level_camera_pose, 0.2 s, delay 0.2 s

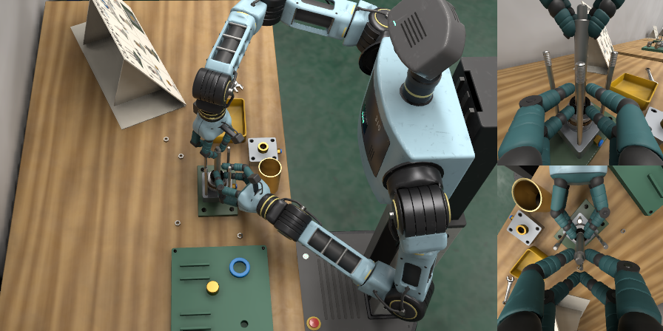R -25 1261 858, 0 100 1, -68 0 -73, 9, tips 19 -13 130, 19 12 130, -19 5 130, -19 -5 130. L 2 1351 832, -74 18 65, 66 0 75, 13, tips 18 15 131, 19 -15 131, -19 -16 131, -19 16 132. Base. Camera 1447, 4 84 54, 100 -5 0
R494815464500600501432500427009t500500500i500500500m500500500r500500500 L501838458426518565566500575013t500500500i500500500m500500500r500500500 B500500500

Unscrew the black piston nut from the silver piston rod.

R496815466500600500400500491000t500526485i500462471m500465471r500535471 L500838458426517565566500575013m500501500r500498499
